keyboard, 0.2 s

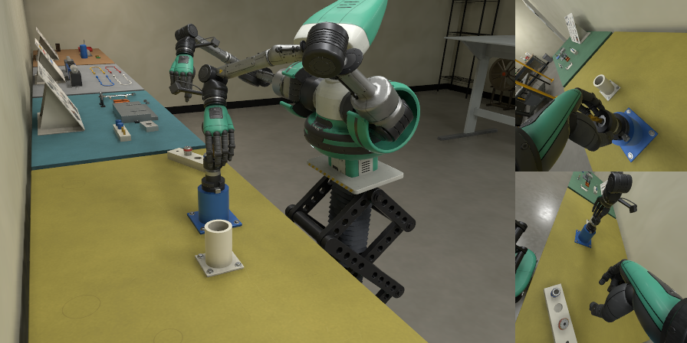R -230 322 1480, 0 100 -1, 0 -1 -100, 25, tips 16 19 124, 15 74 126, 6 44 74, -10 41 66, -21 39 60. L -112 400 1081, 0 100 1, -17 -1 99, 44, tips 17 -18 124, 21 -76 125, 4 -77 125, -12 -72 122, -28 -74 109. Base. Camera 1443, 1 37 93, 100 -2 0

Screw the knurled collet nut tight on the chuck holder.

R> x1 L> e22 x15
